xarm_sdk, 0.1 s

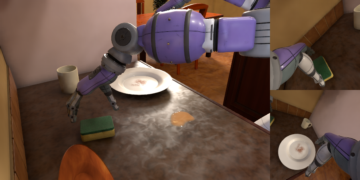R 510 90 209, 0 0 -100, 100 0 0, 96, tips 15 -12 123, 21 106 124, 4 106 125, -13 107 122. L 652 469 76, 0 0 -100, -87 -49 0, 96, tips 15 12 123, 21 -106 124, 4 -106 125, -13 -107 122. Camera 410 897 398, 24 -85 -48, -97 -26 -3
right.set_servo_cartesian([510.1, 90.2, 209.0, 180.0, 0.0, 90.0])
right.set_gripper_position(850)
right.move_thumb(14.9, -12.0, 123.1)
right.move_index(21.1, 105.6, 124.2)
right.move_middle(3.9, 106.3, 125.3)
right.move_ring(-12.6, 106.7, 121.6)
left.set_servo_cartesian([651.7, 468.7, 76.5, 180.0, 0.1, -60.7])
left.set_gripper_position(850)
left.move_thumb(15.0, 12.0, 123.1)
left.move_index(21.1, -105.7, 124.2)
left.move_middle(4.0, -106.2, 125.3)
left.move_ring(-12.6, -106.9, 121.6)

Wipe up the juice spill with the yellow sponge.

right.set_servo_cartesian([510.3, 90.2, 208.8, 180.0, 0.0, 90.0])
left.set_servo_cartesian([651.7, 468.7, 58.5, 180.0, 0.1, -60.7])
